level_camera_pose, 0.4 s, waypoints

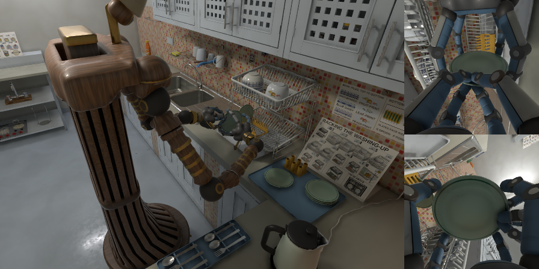R 186 781 1360, -38 0 93, -31 -94 -13, 156, tips 0 -89 179, 86 0 179, 0 86 179, -89 -1 179. L 127 742 1342, 80 30 52, 14 75 -65, 7, tips 0 11 178, 10 0 179, -1 -15 177, -13 -2 179. Base. Camera 980, 0 54 84, 100 0 0
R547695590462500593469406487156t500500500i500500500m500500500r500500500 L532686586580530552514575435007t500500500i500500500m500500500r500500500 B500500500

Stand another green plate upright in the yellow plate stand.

R551696580464503593468406491168t500493500i509500500m500509500r492500500 L532686586580530552514575435000t501489494i485501491m506509496r516506491
